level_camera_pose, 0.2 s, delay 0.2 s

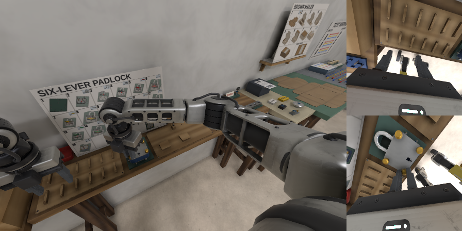R -162 427 282, 0 100 0, 96 0 -30, 14. L -345 397 164, 0 100 0, 88 0 48, 61. Base. Camera 489, 0 64 77, 100 0 0
R459607321500600500596500470014 L414599291500600500588500548061 B500500500

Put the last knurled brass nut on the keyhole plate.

R459607321500600500531500405000
